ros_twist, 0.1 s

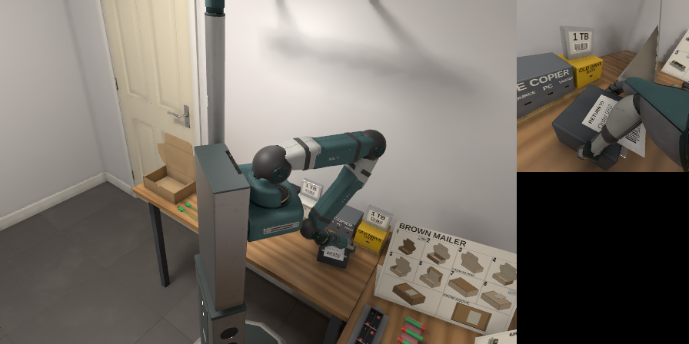R 399 39 66, 29 43 -85, 83 -56 0, 96, tips 16 -16 120, 22 115 117, 5 114 119. Base. Camera -279 -703 1005, 33 78 -54, 93 -35 6

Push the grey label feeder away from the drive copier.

twist: {linear: {x: -0.025, y: -0.028, z: 0.007}, angular: {x: 0.05, y: -0.12, z: -0.14}}
gripper: {position: 0.096}
thumb: {thumb_x: 0.000, thumb_y: 0.000, thumb_z: 0.000}
index: {index_x: 0.000, index_y: 0.000, index_z: 0.000}
middle: {middle_x: 0.000, middle_y: 0.000, middle_z: 0.000}
cmd_vel: {linear: {x: 0.000, y: 0.000}, angular: {z: 0.00}}
